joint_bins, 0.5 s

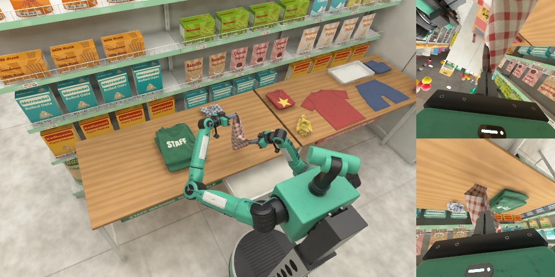R joints 33 6 -28 124 23 -103 9, 569 -32 1053, 58 39 -71, -58 82 -3, 2. L joints 61 30 -40 87 -68 59 156, 692 57 1209, 14 -97 -19, 91 21 -36, 2. Torso joints 670. Base. Camera -235 720 2359, 56 -30 -77, -43 -90 4

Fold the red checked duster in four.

161 148 128 112 188 102 126 0 104 134 135 148 131 83 172 8 128 128 128 128
